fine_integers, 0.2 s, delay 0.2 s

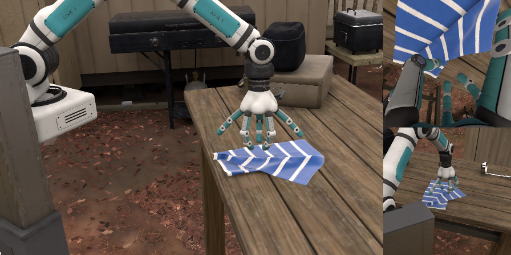R 378 -510 88, -12 -5 -99, -89 -44 13, 46, tips 0 -31 146, 112 -37 129, 19 25 147, -18 25 146, -113 -37 129. Camera -575 -1032 627, 72 57 -41, 60 -80 -6
37774,-50984,8803,25720,-16054,-1045,4611,0,-3130,14633,11249,-3681,12883,1853,2482,14651,-1815,2499,14644,-11258,-3657,12896

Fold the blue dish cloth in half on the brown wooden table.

37409,-60178,5918,23752,-20056,-385,4654,0,-3151,14649,11233,-3649,12919,1855,2467,14655,-1835,2490,14642,-11249,-3677,12906
